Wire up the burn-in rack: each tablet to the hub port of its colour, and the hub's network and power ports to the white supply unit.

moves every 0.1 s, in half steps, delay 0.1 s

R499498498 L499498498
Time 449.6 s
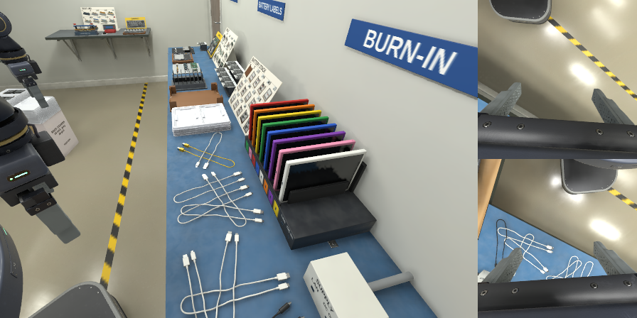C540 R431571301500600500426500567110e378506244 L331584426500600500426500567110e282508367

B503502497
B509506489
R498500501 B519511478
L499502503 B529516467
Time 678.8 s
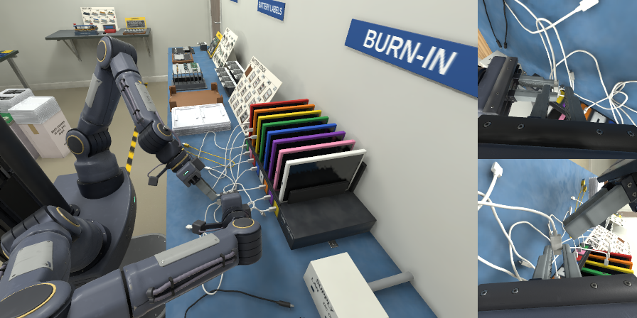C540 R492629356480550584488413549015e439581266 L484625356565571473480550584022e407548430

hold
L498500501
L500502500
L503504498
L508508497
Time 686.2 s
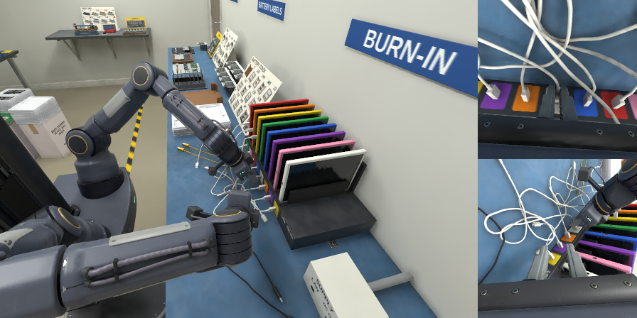C540 R504617342511564576509423563027e425564268 L518645395556582513477501597007e427566431

L504498502
L504498502
L504498502
L507498503
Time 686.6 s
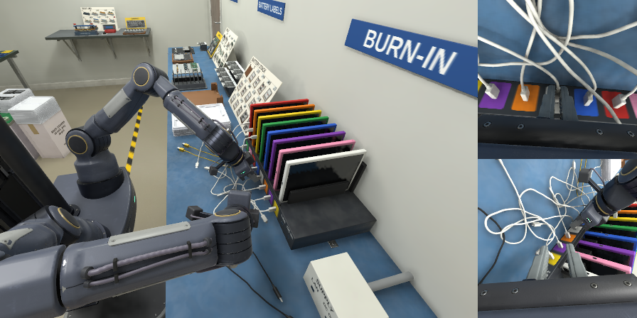C540 R504617342511564576509423563027e425564268 L518645395555582513477501597007e428566431

L508498505
L509496503
L510496505e507512503
L512496504501500497500
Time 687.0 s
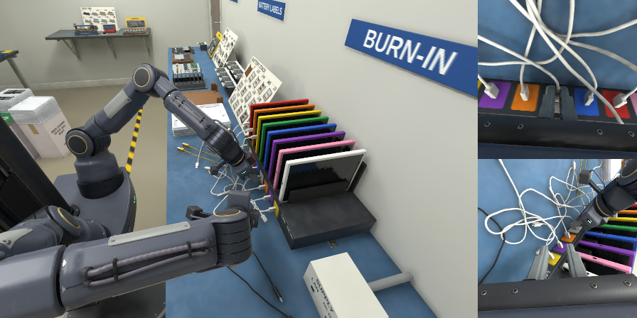C540 R504617342511564576509423563027e426564268 L519645396555583513477500597007e428567431

R499498503 L512498504
hold
hold
hold
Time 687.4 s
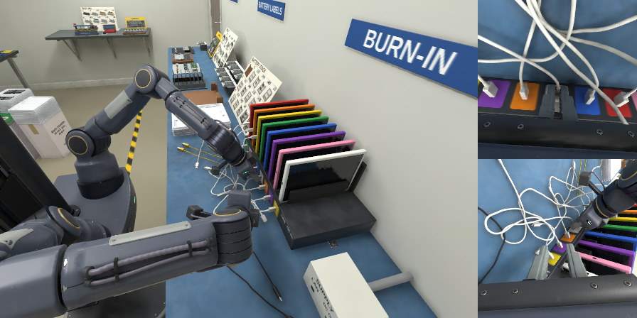C540 R504617342511564576509423563027e426565269 L520645396555583513477500597007e429568431

L504498502
L501498502
L498498501
L496496500
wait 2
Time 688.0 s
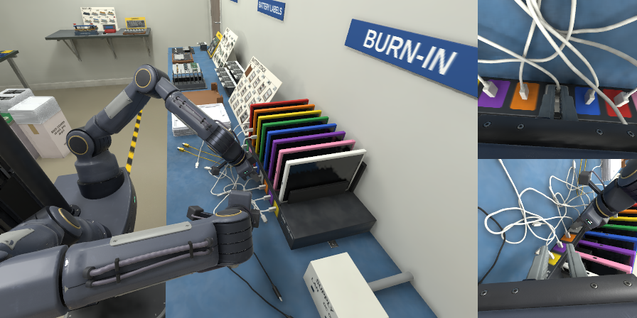C540 R504617342511564576509423563027e426565269 L520645396555582513477500597007e428568431

hold
hold
L498496501500500500512
hold
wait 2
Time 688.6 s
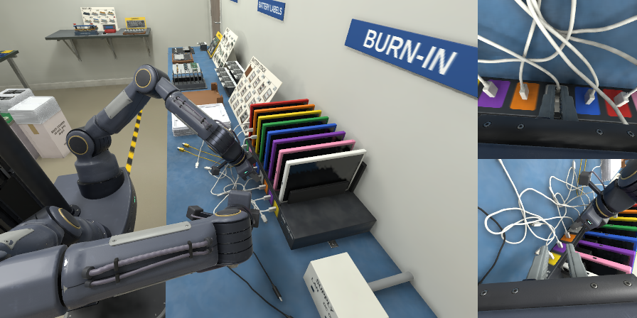C540 R504617342511564576509423563027e425565269 L520645396555582513477500597009e428568431

hold
L496492500
L493482500
L492470498
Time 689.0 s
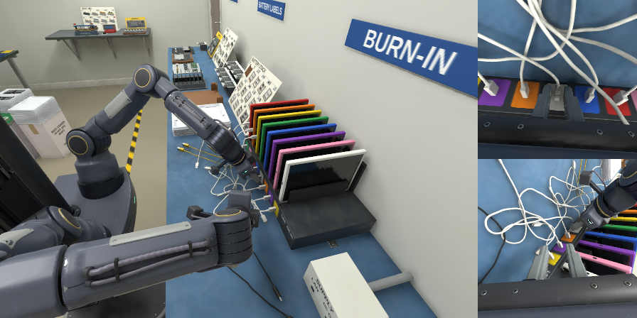C540 R504617342511564576509423563027e426565269 L520644396555582513477500597019e428567431

L490464499
L487462499
L487460499
L486454500500502500500
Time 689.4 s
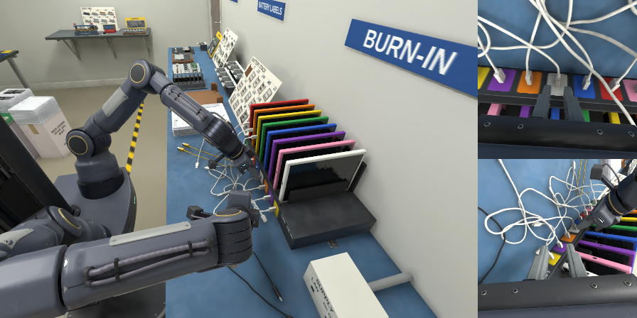C540 R504617342511564576509423563027e426565269 L518636395556582513477500597019e425564432

L485444503
L481440503500502500500
L478440502500504500500e478480514
L478446502500506500500
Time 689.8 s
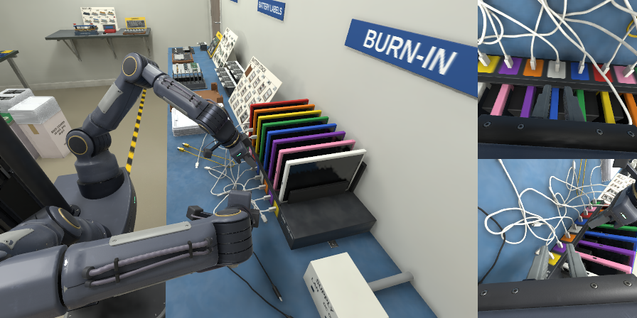C540 R504617342511564576509423563027e426565269 L514623395556582512479500598019e419558434

L478452502500506500500
L476466503500506500500
L474478505500506500500
L472490508501508502500
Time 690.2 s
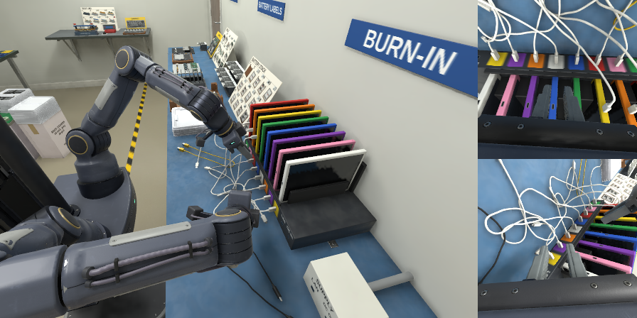C540 R504617342511564576509423563027e426565268 L509616396556582509484500599019e414555437

L472496511499512503500
L468498513498516504500
L463500517499518506500
L458500520500520507500
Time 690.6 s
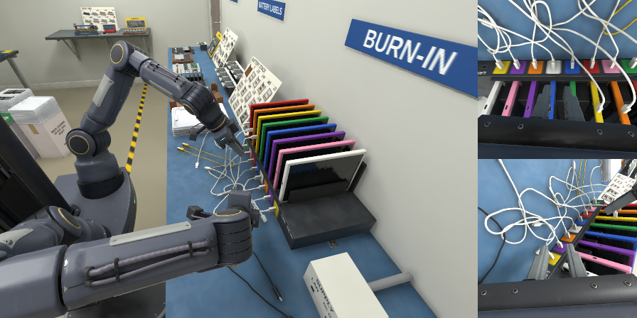C540 R504617342511564576509423563027e426565268 L503615398555584503494500600019e408552443

L456502521499524510500
L456502524500526512500
R497498502 L455502526501528513504
R493498504497500499500 L453502530501530513500
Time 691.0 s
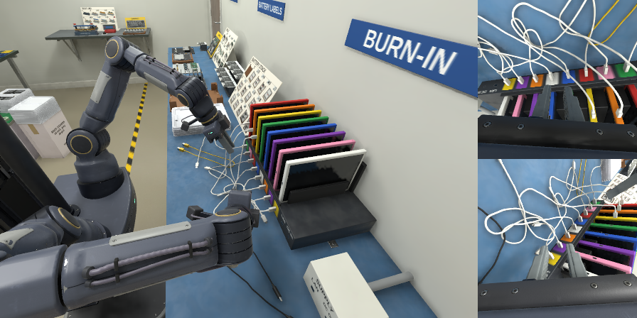C540 R504617342511564576509423563027e426565269 L493616403547588494514500599019e402551451

R493496507494500499500 L453504530501532513500e477508541
R492496510493500497500 L453504530504532514500
R490498511492502495503 L453504530505534516500
R485498514491502494500 L450504530507534515500
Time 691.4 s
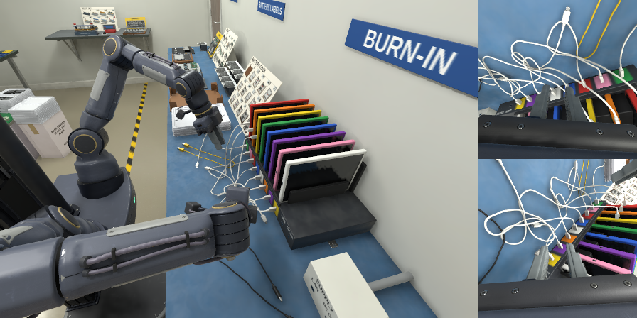C540 R503617343512567574508425566027e425563270 L485617409537592487534500594023e397552457

R484496515490500492500 L452506529506534513500
R483494518488500493500 L455506526506534513500
R484494520488502493497 L458506527509534513503
R482494521487502491500 L460506523509534511500
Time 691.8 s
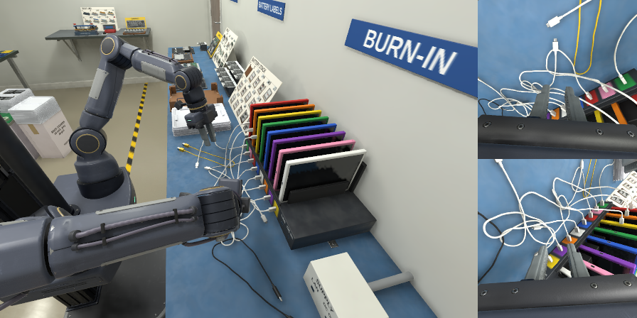C540 R500616347516571568505431572030e422558273 L475618415524596483557500582023e393553462

R481494522485500491500 L463506519509534511500
R480494525484500489500 L465504515509532511500
R480494525485500488497 L470506512508528509496
R477494524485500488500 L474506507509528506500e504508509
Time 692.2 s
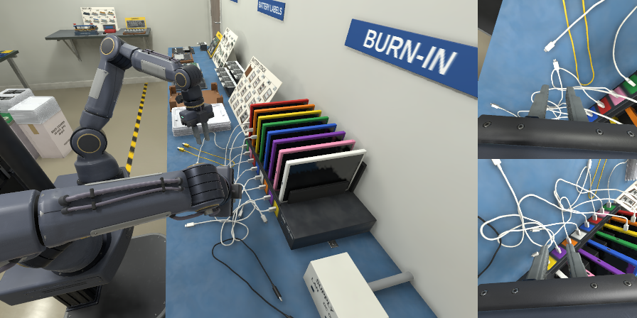C540 R496616352522577560501439579024e418553278 L468620419513598485575500566026e391554464

R479494523485500488500 L479508504508526505500
R480494525484498486500 L482510502508526505506
R480494525486498485500 L484512498507524503500
R480494525486498485500 L488516496507524503500
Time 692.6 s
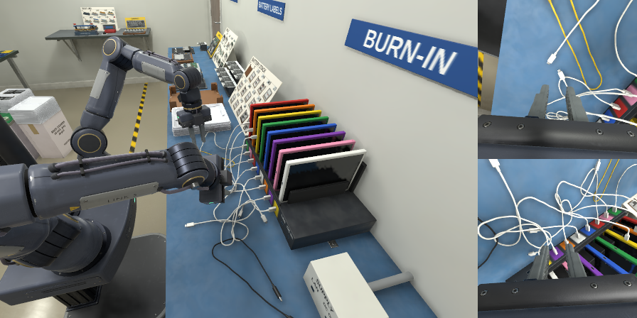C540 R492615357529581551495448585024e413548283 L464622420507599489587500550026e392555465

R480494525486498485497 L490520495507524503500
R481494522489498486507 L491526497507524503500
R478496521489498486500 L489528498506524501500
R482494521488496484500 L491530497506526501500
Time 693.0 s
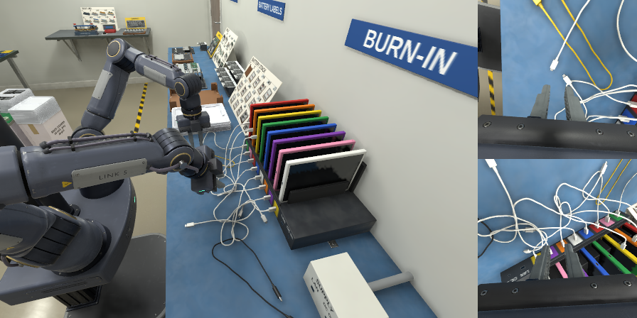C540 R488614362538582544488458590021e410544287 L462627419503600493594500533022e395557466

R485494521489496486500 L492530495506524501500
R486494519490496488500 L494532494506524501500
R485496517491498489500 L494530494506522501500
R484496515492498488503 L492528495506520501500
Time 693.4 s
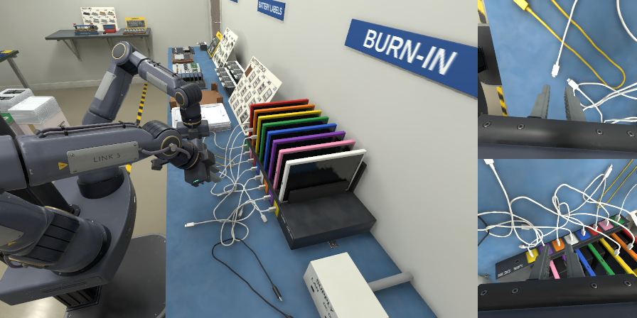C540 R485613367545581538482467593021e407542290 L460634418501600497599500515022e398559466

R485496514494496490500 L492526495504518500500
R489496512495498492497 L493522497503514501500
R492498510496498493500 L496518498503512501500
R494498506497498495500 L496512498502508499500
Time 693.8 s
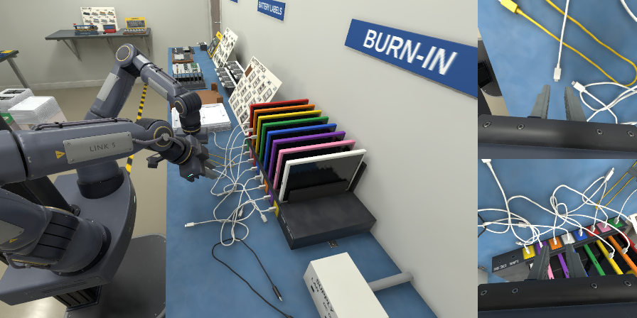C540 R483612370550579535478473594024e407542291 L459640417500600500600500501022e402561466

L496506498502506499500e504508507
L497502499
R498498501
hold
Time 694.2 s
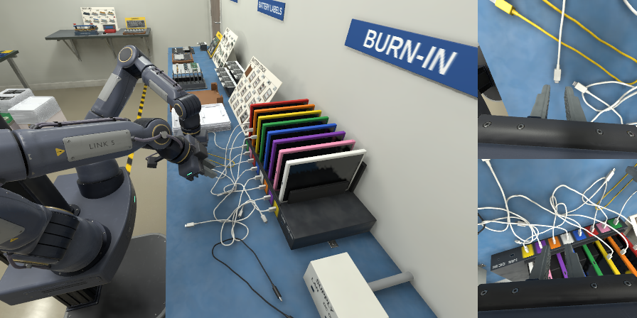C540 R483612370551579534477474594021e406541292 L459641417500600501600500499022e402562467

L497498499
R497498499499500498503
hold
hold
hold
